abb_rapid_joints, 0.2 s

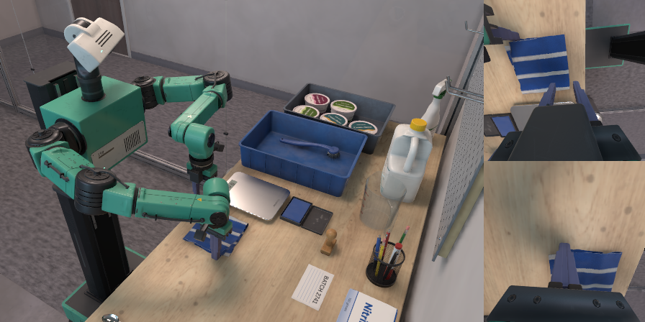R joints 95 21 -109 58 -78 79 128, 530 -81 914, -1 -3 -100, -100 5 0, 0. L joints 101 30 -93 114 99 -88 -6, 419 28 989, 0 0 -100, -100 0 0, 35. Torso joints 759. Camera 936 -700 1807, -38 71 -60, 87 49 3
T_ROB_R: MoveAbsJ [95.2,20.8,-108.9,57.8,-78.0,79.3,127.9], vmax, fine, tool0;
T_ROB_R: g_MoveTo 0.0;
T_ROB_L: MoveAbsJ [100.6,29.7,-93.4,113.9,98.9,-88.1,-6.2], vmax, fine, tool0;
T_ROB_L: g_MoveTo 35.1;
Set_torso [759.3];

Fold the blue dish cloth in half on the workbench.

T_ROB_R: MoveAbsJ [94.6,19.9,-109.0,56.2,-78.0,79.1,127.2], vmax, fine, tool0;
T_ROB_L: MoveAbsJ [100.5,29.6,-93.4,113.6,98.9,-88.1,-6.4], vmax, fine, tool0;
